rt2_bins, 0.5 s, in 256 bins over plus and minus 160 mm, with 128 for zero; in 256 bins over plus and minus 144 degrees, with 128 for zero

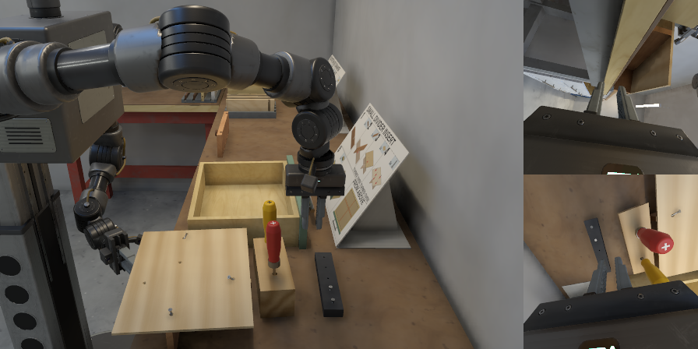R 620 -228 1006, 0 4 -100, -100 -1 0, 16. L 198 -97 789, 67 -74 0, 0 -1 100, 24. Base. Camera 530 -995 1469, -1 91 -42, 100 2 0

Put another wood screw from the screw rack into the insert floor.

0 157 122 46 126 128 131 217 128 128 128 128 128 128 200 128 128 128
